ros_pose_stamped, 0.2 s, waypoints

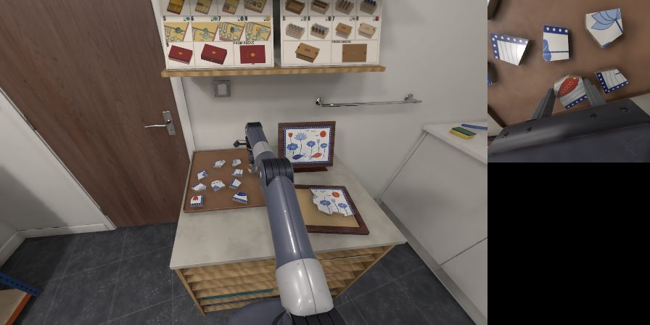R 743 30 868, 0 0 -100, 100 -1 0, 57. Base. Camera 28 145 1492, 77 -7 -63, -10 -100 0
pose: {position: {x: 0.7425, y: 0.0300, z: 0.8682}, orientation: {x: 0.710, y: 0.704, z: -0.001, w: 0.001}}
gripper: {position: 0.0567}
base: {forward: 0.0000, left: 0.0000, turn_left: 0.000}

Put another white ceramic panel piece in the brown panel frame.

pose: {position: {x: 0.7364, y: 0.0238, z: 0.8765}, orientation: {x: 0.732, y: 0.681, z: 0.000, w: 0.000}}
gripper: {position: 0.0469}
base: {forward: 0.0000, left: -0.0001, turn_left: 0.000}
